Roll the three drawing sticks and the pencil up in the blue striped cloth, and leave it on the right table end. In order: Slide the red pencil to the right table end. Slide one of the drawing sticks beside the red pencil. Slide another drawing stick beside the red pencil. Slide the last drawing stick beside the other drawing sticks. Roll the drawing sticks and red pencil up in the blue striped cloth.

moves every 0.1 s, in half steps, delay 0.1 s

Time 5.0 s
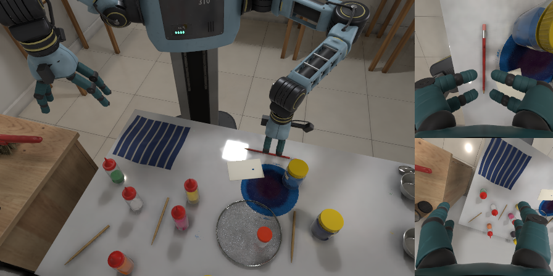C554 R418602356498600498599502516112t519434631i519566631m481566631r481434631e389549425 L542673368501600502468502405018t519517609i519483609m481483609r481517609e593604423

L499572503
L499556503
L499538503
L499524503
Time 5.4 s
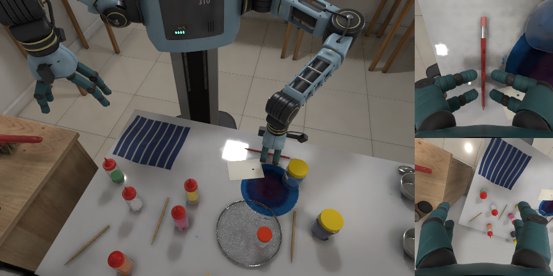C554 R418602356498600498599502516112t519434631i519566631m481566631r481434631e389549425 L541685368501600501468502405018t519517609i519483609m481483609r481517609e591609422

L499514503
L499510503
L501506502
hold
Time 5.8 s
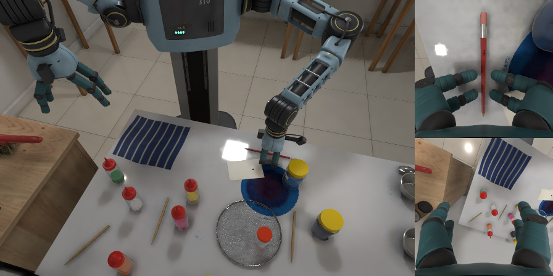C554 R418602356498600498599502516112t519434631i519566631m481566631r481434631e389549425 L541687368501600501468501405018t519517609i519483609m481483608r481517609e591610422

Lr500500501
Lt500500501i500500501
Lm500499501
Lt500499501
Lt500495501i500505501m500504501r500496501
Lt500495500i500505500r500495500
Lt500495500i500505500m500505500
Lt500495500i500505500m500505500r500495500
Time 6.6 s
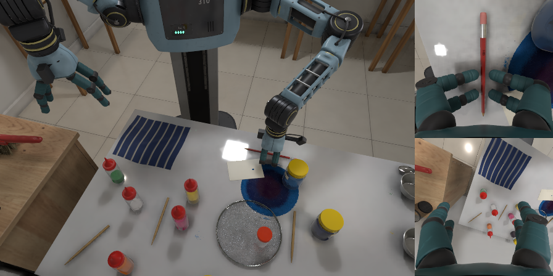C554 R418602356498600498599502516112t519434631i519566631m481566631r481434631e389549425 L541687368501600501468501405011t519513609i519486609m481486609r481514609e591610422

Lt500495500i500505500m500504500r500495500
Lt500495501m500504501
Lt500501501i500499501m500504501r500496501
Lt500500499i500501499m500501499r500499499
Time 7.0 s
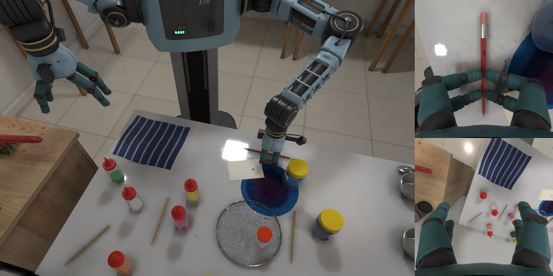C554 R418602356498600498599502516112t519434631i519566631m481566631r481434631e389549425 L541687368501600501468501405002t519508609i519491609m481490609r481509609e591610422

Lt500498498i500504497m500503497r500497497
L502496504
L502486504
L501480502m500502499
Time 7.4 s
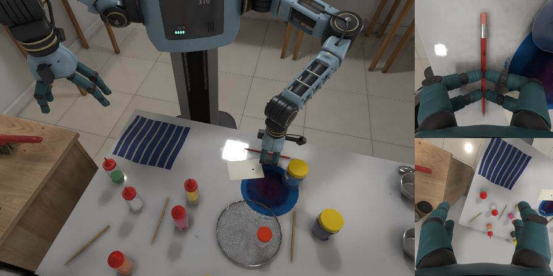C554 R418603356498600498599502516112t519434631i519566631m481566631r481434631e389549425 L541687368501600501468501405001t519508608i519491608m481491608r481508608e591610422

L499478503m500502499r500498499
L497476504i500502500
L497474504t500499500
L498474501m500502500r500498500
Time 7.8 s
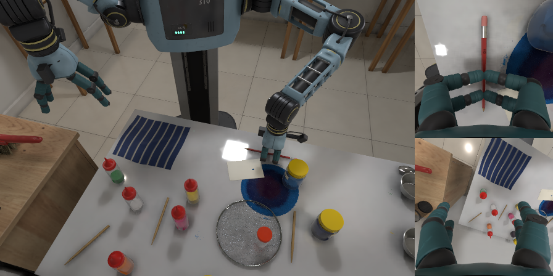C554 R418602356498600498599502516112t519434631i519566631m481566631r481434631e389549425 L541684368501600501468501405000t519507608i519493607m481493607r481507607e592609423

L500476500t500498499i500502499
L500482500
Li500503499m500502499r500498499
Lt500498499
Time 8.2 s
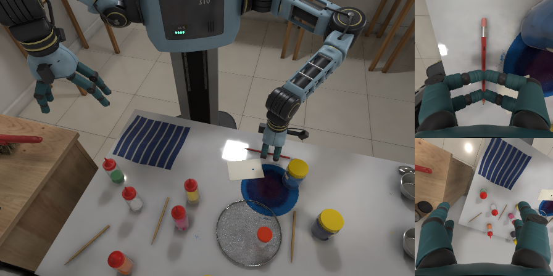C554 R418602356498600498599502516112t519434631i519566631m481566631r481434631e389549425 L541680368501600501468501405000t519506608i519493608m481493608r481506608e592608423

hold
hold
L501488502r500497499
L501476502i500503498
L501468502m500503499
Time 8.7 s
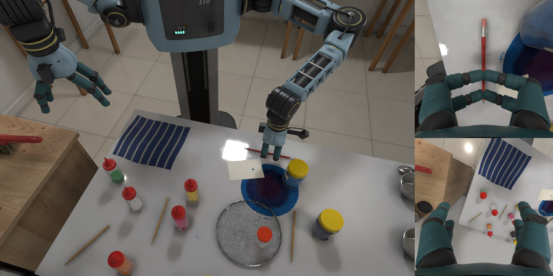C554 R418602356498600498599502516112t519434631i519566631m481566631r481434631e389549425 L541679368501600501468501405000t519506608i519494608m481493608r481506608e592607423

L501470502
L500480500
hold
hold
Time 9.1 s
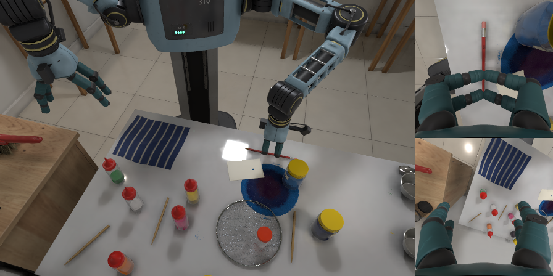C554 R418602356498600498599502516112t519434631i519566631m481566631r481434631e389549425 L541675368501600501468501405000t519506608i519494608m481493608r481506608e593606423

L499498503
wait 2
Lt500500502i500501501m500501501r500499501
Lt500511514i500489514m500489514r500511514
Lt500533523i500466524m500466524r500535524
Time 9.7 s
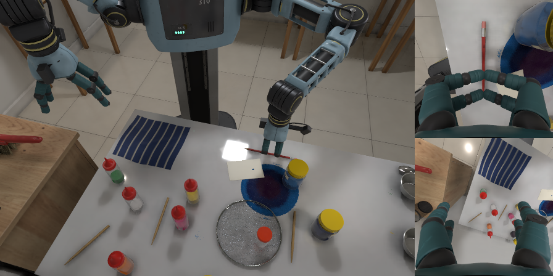C554 R418602356498600498599502516112t519434631i519566631m481566631r481434631e389549425 L541674368501600501468501405000t519508612i519492611m481492611r481507611e593606423

Lt500550520i500448521m500448521r500552521
Lt500546510i500451511m500451511r500550511
Lt500528501m500469501r500533501
Li500484498m500485498r500517498
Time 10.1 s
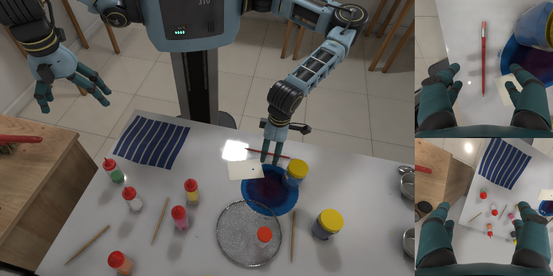C554 R418602356498600498599502516112t519434631i519566631m481566631r481434631e389549425 L541674368501600501468501405096t519557633i519445633m481445633r481555633e593606423

Lt500506498i500492498m500493498
Lt500504499i500496499r500503499
Lt500490499i500511499m500511499r500489499
Li500512500m500512500
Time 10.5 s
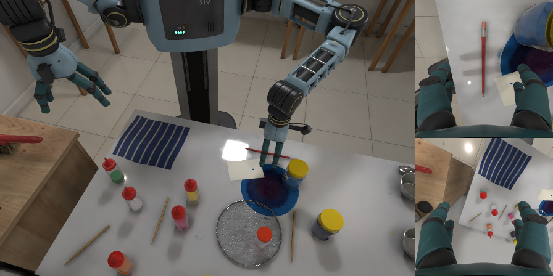C554 R418602356498600498599502516112t519434631i519566631m481566631r481434631e389549425 L541674368501600501468501405111t519563631i519436631m481437631r481564632e593606423

Lt500489500i500511500m500511500r500489500
Lt500489500i500511500m500511500r500489500
Lt500488500i500511500m500511500r500488500
Lt500489500i500511500m500511500r500489500
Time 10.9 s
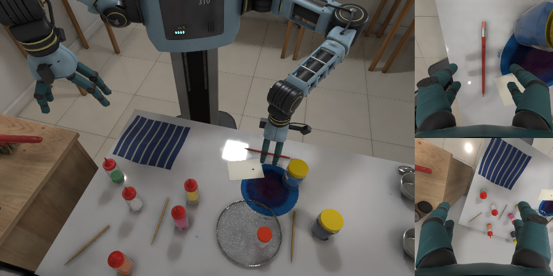C554 R418602356498600498599502516112t519434631i519566631m481566631r481434631e389549425 L541674368501600501468501405084t519549631i519449631m481450631r481551631e593606423

Lt500489500i500511500m500511500r500489500
Lt500489500i500511500m500511500r500489500
Lt500488500i500511500m500511500r500489500
Lt500488500i500511500m500512500r500489500
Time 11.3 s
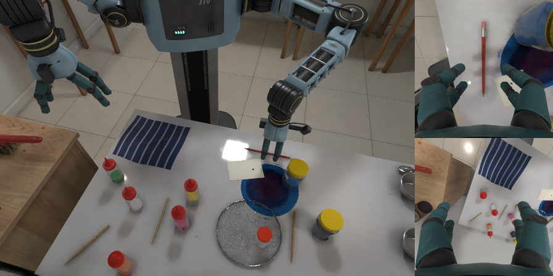C554 R418602356498600498599502516112t519434631i519566631m481566631r481434631e389549425 L541674368501600501468501405054t519533631i519464631m481464632r481537631e593606423

Lt500488500i500512500m500512500r500488500
Lt500487500i500512500m500512500r500488500
Lt500487500i500513500m500513500r500487500
Lt500494499i500513499m500512499r500487499
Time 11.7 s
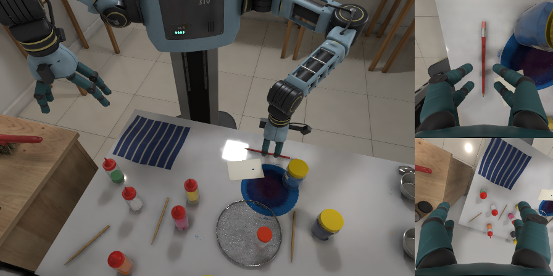C554 R418602356498600498599502516112t519434631i519566631m481566631r481434631e389549425 L541674368501600501468501405029t519520632i519475632m481476632r481525632e593606423

Lt500495499i500506499m500506499r500494499
Lt500498500i500506500m500505500r500494500
Lt500497500i500503499m500504499r500497499
Lt500499500i500503500m500502500r500497500
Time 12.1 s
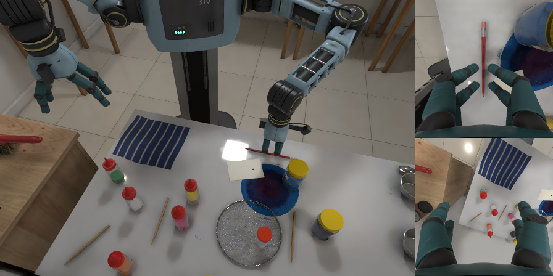C554 R418602356498600498599502516112t519434631i519566631m481566631r481434631e389549425 L541674368501600501468501405014t519514631i519484631m481485631r481516631e593606423

Lt500497499i500505499m500505499r500495499
Lt500501500i500501500m500500501r500499500
hold
hold
L501510502m500499500
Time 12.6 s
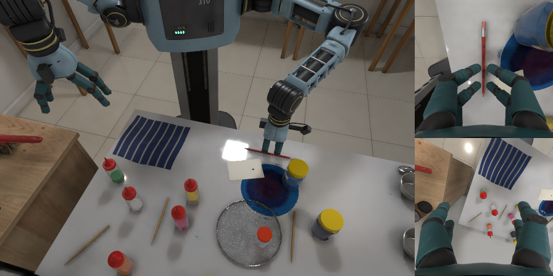C554 R418602356498600498599502516112t519434631i519566631m481566631r481434631e389549425 L541674368501600501468501405010t519513631i519487631m481487631r481513631e593606423

L502522499
L503530501
L503532501
L501526502e495504496
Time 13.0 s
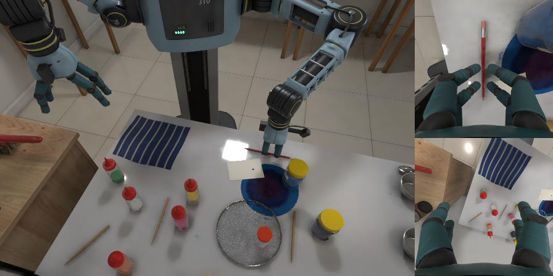C554 R418602356498600498599502516112t519434631i519566631m481566631r481434631e389549425 L541678368501600501468501405011t519514631i519487631m481486631r481513631e592607423

L501522502
L499516503
L499510503
L500506504
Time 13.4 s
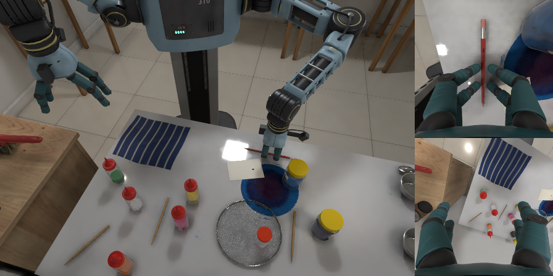C554 R418602356498600498599502516112t519434631i519566631m481566631r481434631e389548425 L542681368501600501468501405011t519514631i519487631m481486631r481513631e592607422

hold
hold
Lt500495500i500504500m500504500r500496500
hold
hold
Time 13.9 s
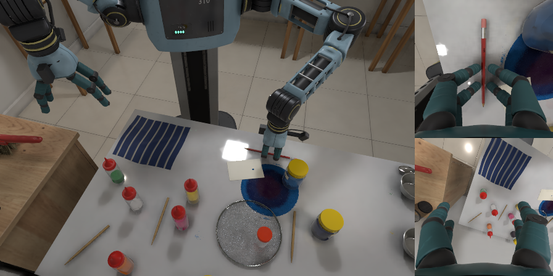C554 R418602356498600498599502516112t519434631i519566631m481566631r481434631e389548425 L542682368501600501468501405010t519513631i519487631m481487631r481513631e592608423

Lt500495500i500504500m500504500r500496500
Li500504500m500504500r500496500
Lt500501500i500499500m500502500
Lt500498499i500504499m500503499r500497499
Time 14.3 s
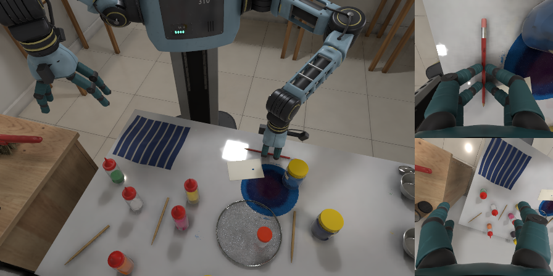C554 R418602356498600498599502516112t519434631i519566631m481566631r481434631e389548425 L542681368501600501468501405002t519509631i519491631m481491631r481509631e592608423

L501506502t500497498i500505498m500504498r500496498
hold
Li500504498
hold
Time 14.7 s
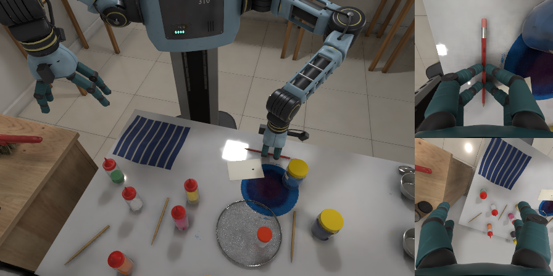C554 R418602356498600498599502516112t519434631i519566631m481566631r481434631e389548425 L542682368501600501468501405001t519508631i519491631m481491631r481508631e592608423

L501500502
L501492502
L501486502
L499480503
hold
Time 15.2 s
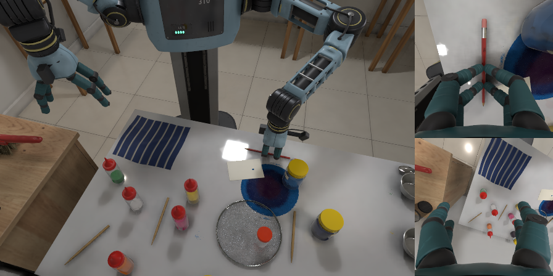C554 R418603355498600498599502516112t519434631i519566631m481566631r481434631e389548425 L542681368501600501468501405000t519507630i519493630m481493630r481507630e592607423

Lt500499500
L500496500t500498501i500502501m500502501r500498501
hold
Lt500497501i500503501m500503501r500497501
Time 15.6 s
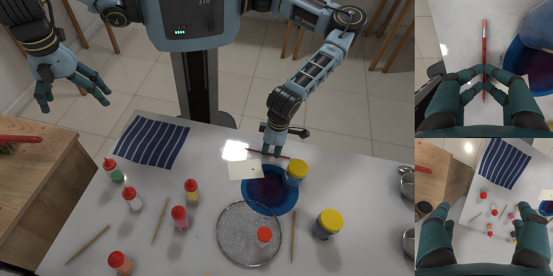C554 R418602356498600498599502516112t519434631i519566631m481566631r481434631e389548425 L542679368501600501468501405000t519507630i519493630m481493630r481507630e592607423

Lt500498499i500503499m500503499r500497499
Lt500499499
L502498504t500502499i500500499m500499499r500501499
Lt500505500i500496500m500496500r500505500
Lt500505500i500495500m500495500r500506500
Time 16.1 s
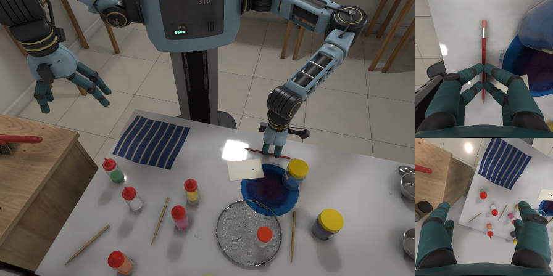C554 R418602356498600498599502516112t519434631i519566631m481566631r481434631e389548425 L542679368501600501468501405000t519507631i519493631m481492631r481507631e592607423

L499500503t500504500
hold
Lr500501500
hold
L501502502
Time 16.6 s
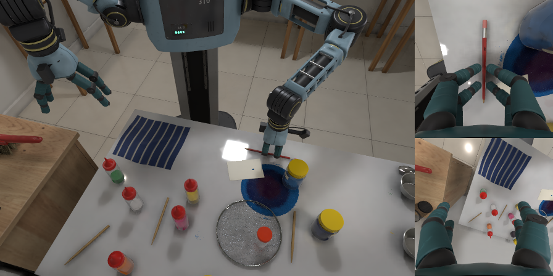C554 R418602356498600498599502516112t519434631i519566631m481566631r481434631e389548425 L542679368501600501468501405008t519512631i519488631m481488631r481512631e592607423

L501506502
L501512502
L501514502
L501512502
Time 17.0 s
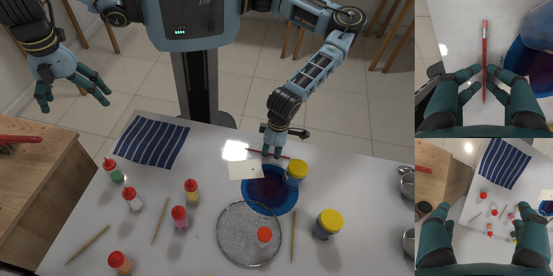C554 R418602356498600498599502516112t519434631i519566631m481566631r481434631e389548425 L542680368501600501468501405008t519512631i519488631m481488631r481512631e592607423

hold
hold
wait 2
Lt500495500i500505500m500505500r500495500
hold
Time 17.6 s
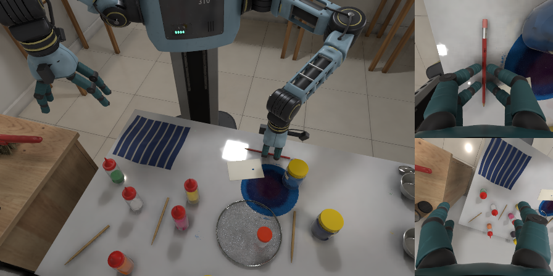C554 R418602356498600498599502516112t519434631i519566631m481566631r481434631e389548425 L542681368501600501468501405008t519512631i519488631m481488631r481512631e592608423

Li500505500m500505500r500495500
Lt500499500i500501500m500501500r500499500
Li500502499m500502499r500498499
hold
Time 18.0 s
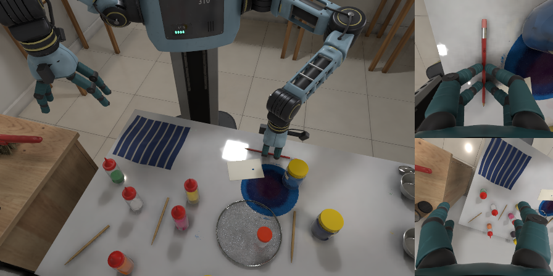C554 R418602356498600498599502516112t519434631i519566631m481566631r481434631e389548425 L542681368501600501468501405002t519509631i519491632m481491632r481509632e592608423

Lt500499499
hold
hold
hold
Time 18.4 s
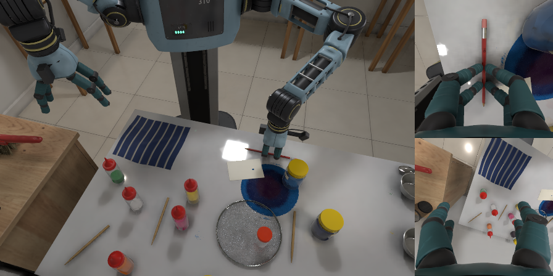C554 R418602356498600498599502516112t519434631i519566631m481566631r481434631e389548425 L542681368501600501468501405002t519509631i519491631m481491631r481509631e592608423

L501490502
L501480502
L499480503
L498486501
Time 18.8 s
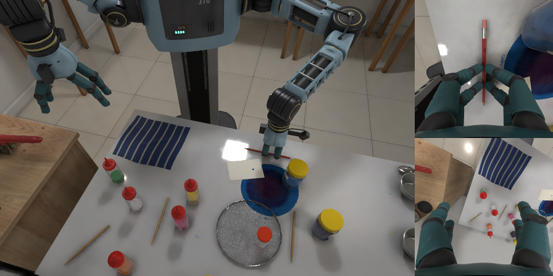C554 R418602355498600498599502516112t519434631i519566631m481566631r481434631e389548425 L542680368501600501468501405000t519508631i519492631m481492631r481508631e592607423

hold
hold
hold
hold
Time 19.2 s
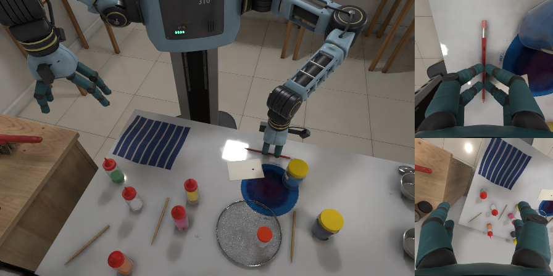C554 R418602356498600498599502516112t519434631i519566631m481566631r481434631e389548425 L542679368501600501468501405000t519508630i519492631m481492631r481508631e592607423

hold
Lt500502500i500498500m500498500r500502500
Lt500504500i500496500m500496500r500504500
Li500495500m500495500
Lr500503500
hold
L499502503
L500508504
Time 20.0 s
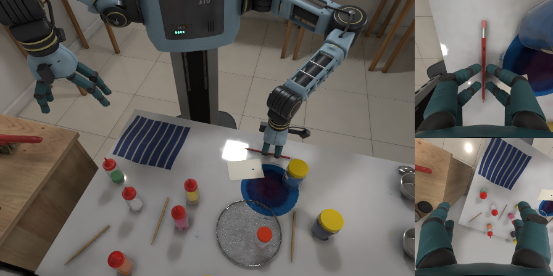C554 R418602356498600498599502516112t519434631i519566631m481566631r481434631e389548425 L542679368501600501468501405008t519512631i519488631m481488631r481512631e592607423

L500514504
L501516502
L501514502
hold
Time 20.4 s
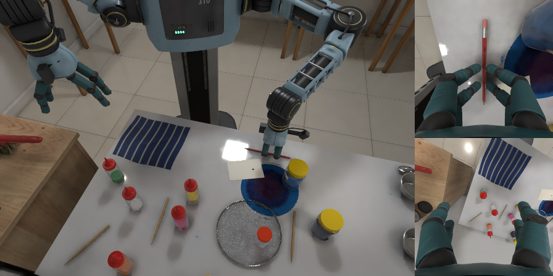C554 R418602356498600498599502516112t519434631i519566631m481566631r481434631e389548425 L542681368501600501468501405009t519512631i519487631m481487631r481512631e592607423

hold
hold
hold
Lt500496500i500504500m500504500r500496500
hold
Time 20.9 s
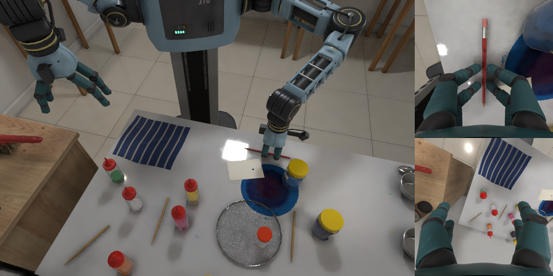C554 R418602356498600498599502516112t519434631i519566631m481566631r481434631e389548425 L542682368501600501468501405009t519512631i519487631m481487631r481512631e592608423

Li500504500r500496500
Lt500496500i500504500m500504500r500496500
Lt500501500i500501500m500501500r500499500
Lt500496498i500508497m500507497r500493497
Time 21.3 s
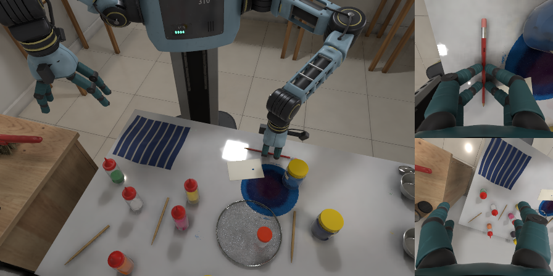C554 R418602356498600498599502516112t519434631i519566631m481566631r481434631e389548425 L542681368501600501468501405002t519508631i519490631m481491631r481509631e592608423

Li500508496m500508496r500492496
Lt500494498i500508496
Lm500507497
Li500507497
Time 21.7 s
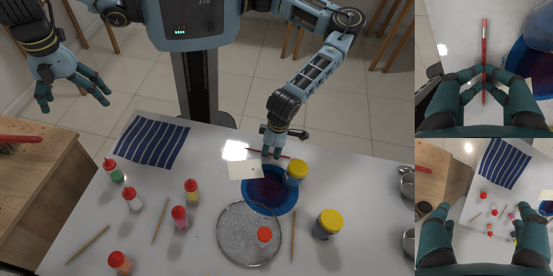C554 R418602356498600498599502516112t519434631i519566631m481566631r481434631e389548425 L542682368501600501468501405000t519508630i519492630m481492630r481508630e592608423

hold
Lt500496498
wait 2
L499494503
L499486503
L499480503
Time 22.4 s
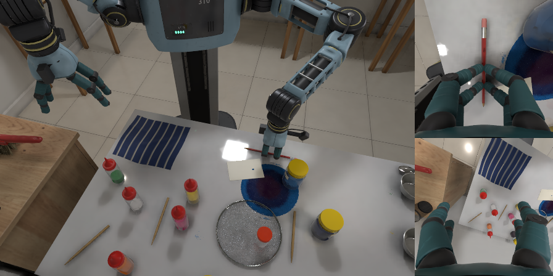C554 R418602356498600498599502516112t519434631i519566631m481566631r481434631e389548425 L542681368501600501468501405000t519506629i519494629m481494629r481506629e592607423

L498476501r500495498
L498476501t500497499i500506498m500506498r500494498
L498476501t500499502i500501502m500501502r500499502
L501476502
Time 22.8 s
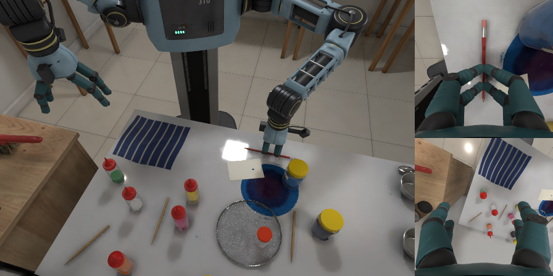C554 R418602356498600498599502516112t519434631i519566631m481566631r481434631e389548425 L542678368501600501468501405000t519506630i519495630m481494630r481505629e592606423

L501476502t500500501i500501500m500501500r500499500
Lt500493497i500512495m500511495r500489495
Lt500487493i500519490m500519490r500481490
Lt500486493i500521489m500521489r500479489
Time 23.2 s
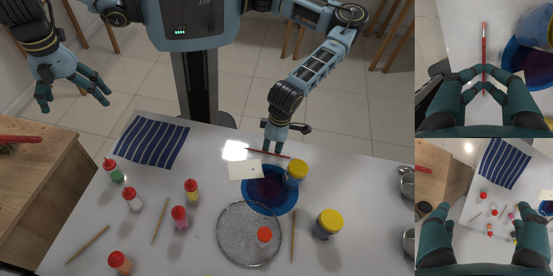C554 R418602356498600498599502516112t519434631i519566631m481566631r481434631e389548425 L542674368501600501468501405000t519507632i519494631m481493631r481506631e593605423

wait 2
Lt500491496i500516492m500516492r500484492
Lt500507503i500498501m500498501r500502501
Lt500532506i500470506m500471506r500530506
Lt500550503i500450503m500450503r500550503
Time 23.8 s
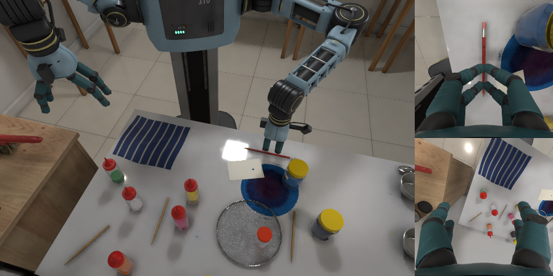C554 R418602356498600498599502516112t519434631i519566631m481566631r481434631e389548425 L542674368501600501468501405000t519509632i519494632m481493632r481506632e593605423

Lt500551497i500444498m500445498r500556498
Lt500532495i500461495m500461495r500539495
Lt500516496i500478495m500479495r500522495
Lt500506498m500491497r500509497
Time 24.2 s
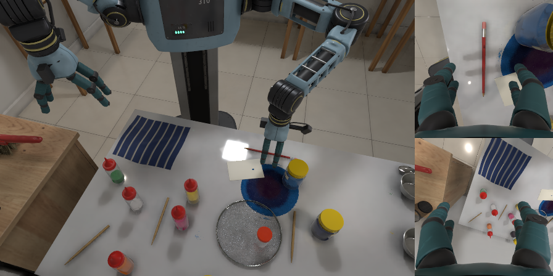C554 R418602356498600498599502516112t519434631i519566631m481566631r481434631e389548425 L542674368501600501468501405106t519562633i519440633m481440633r481560633e593605423

hold
Lt500489499i500510499m500510499r500489499
hold
Lt500489500i500510500m500511500r500489500
